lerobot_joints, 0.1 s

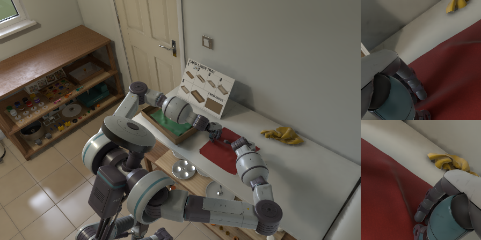R joints 121 59 -94 114 53 -64 62, 761 -237 818, -2 0 -100, 100 3 -2, 6, tips 23 49 150, 29 73 152, 6 78 153. L joints 126 33 -100 112 50 -77 88, 747 1 820, -1 0 -100, -100 -4 1, 20, tips 22 -39 152, 30 -79 154, 6 -81 154. Torso joints 308. Base. Camera -260 -816 2293, 47 53 -71, 71 -70 -6
{"right_j1.pos": 120.6, "right_j2.pos": 58.8, "right_j3.pos": -93.9, "right_j4.pos": 113.8, "right_j5.pos": 53.3, "right_j6.pos": -64.3, "right_j7.pos": 62.4, "right_grip.pos": 5, "right_thumb_x.pos": 22.7, "right_thumb_y.pos": 49.0, "right_thumb_z.pos": 149.6, "right_index_x.pos": 29.5, "right_index_y.pos": 73.1, "right_index_z.pos": 151.9, "right_middle_x.pos": 5.7, "right_middle_y.pos": 78.4, "right_middle_z.pos": 152.6, "left_j1.pos": 125.7, "left_j2.pos": 32.6, "left_j3.pos": -99.9, "left_j4.pos": 111.5, "left_j5.pos": 50.2, "left_j6.pos": -77.3, "left_j7.pos": 88.4, "left_grip.pos": 17, "left_thumb_x.pos": 21.6, "left_thumb_y.pos": -39.2, "left_thumb_z.pos": 152.4, "left_index_x.pos": 29.5, "left_index_y.pos": -79.5, "left_index_z.pos": 154.0, "left_middle_x.pos": 5.9, "left_middle_y.pos": -80.5, "left_middle_z.pos": 154.0, "t1.pos": 307.6, "forward.pos": 0.0, "left.pos": 0.0, "turn_left.pos": 0.0}

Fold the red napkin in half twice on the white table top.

{"right_j1.pos": 120.5, "right_j2.pos": 58.8, "right_j3.pos": -94.0, "right_j4.pos": 113.6, "right_j5.pos": 53.5, "right_j6.pos": -64.3, "right_j7.pos": 62.3, "right_grip.pos": 6, "right_thumb_x.pos": 22.6, "right_thumb_y.pos": 49.0, "right_thumb_z.pos": 150.6, "right_index_x.pos": 29.5, "right_index_y.pos": 72.1, "right_index_z.pos": 152.9, "right_middle_x.pos": 5.7, "right_middle_y.pos": 76.4, "right_middle_z.pos": 153.6, "left_j1.pos": 125.4, "left_j2.pos": 32.5, "left_j3.pos": -100.0, "left_j4.pos": 111.3, "left_j5.pos": 50.3, "left_j6.pos": -77.2, "left_j7.pos": 88.3, "left_grip.pos": 3, "left_thumb_x.pos": 22.6, "left_thumb_y.pos": -52.2, "left_thumb_z.pos": 149.5, "left_index_x.pos": 29.5, "left_index_y.pos": -71.5, "left_index_z.pos": 152.0, "left_middle_x.pos": 5.9, "left_middle_y.pos": -75.5, "left_middle_z.pos": 153.0, "t1.pos": 307.4, "forward.pos": -0.1, "left.pos": 0.0, "turn_left.pos": 0.0}
